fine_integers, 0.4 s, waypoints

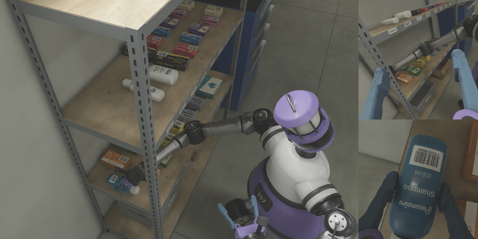R 726 -374 55, 47 -36 -80, -67 -74 -6, 62. L 389 111 480, -9 -99 -7, -100 9 -1, 100. Camera 737 514 1404, -23 -65 -72, -94 34 0
72578,-37392,5526,26272,-10534,9016,6220,38857,11118,47965,11850,-13102,11146,10000

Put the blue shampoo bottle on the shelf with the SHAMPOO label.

65040,-36713,13174,26331,-10195,8595,5276,38838,11118,47963,11854,-13104,11147,10000
